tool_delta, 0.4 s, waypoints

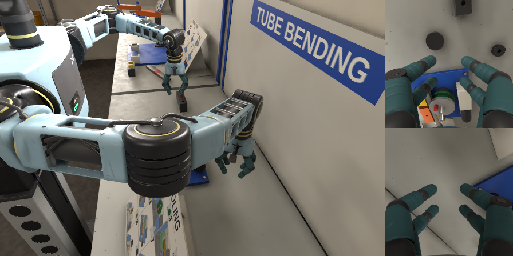R 133 523 477, 0 100 0, -94 0 34, 32, tips 18 -24 131, 19 24 131, -19 24 131, -19 -24 131. L -66 507 921, 1 100 1, 100 -1 4, 35, tips 18 25 131, 19 -26 131, -19 -26 131, -19 25 131. Base. Camera 685, 1 62 79, 100 -2 0

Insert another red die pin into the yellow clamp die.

R500500500500500500501t500500500i500500500m500500500r500500500 L593527504500500411501t500500499i500500500m500500500r500499500 B500500500
